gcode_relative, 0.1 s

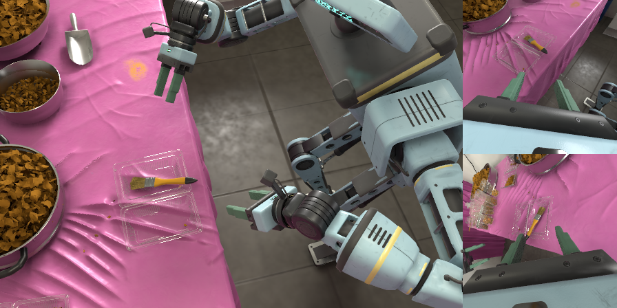R 559 -77 926, 47 59 -65, 35 -81 -48, 61. L 439 249 899, 51 -58 -63, -85 -47 -25, 61. Camera 576 702 1826, -13 -53 -84, -97 23 0

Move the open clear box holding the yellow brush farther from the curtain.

T1 G91 G1 X1.1 Y1.5 Z-3.6 A0.0 B1.3 C-0.4 S50.6
T2 G91 G1 X2.5 Y-2.2 Z-2.8 A1.3 B-0.2 C-0.8 S50.6
